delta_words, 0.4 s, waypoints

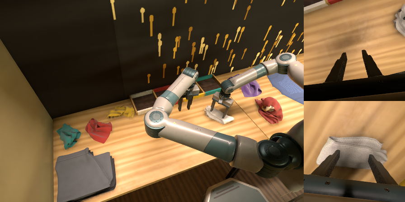R 469 1068 870, 1 100 0, -74 1 67, 85. L 191 885 763, 0 100 0, 98 0 20, 45. Base. Camera 1097, -1 73 68, 100 1 0

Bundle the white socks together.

R down 14 cw 1 L left 1 tipaway 0 B500500500
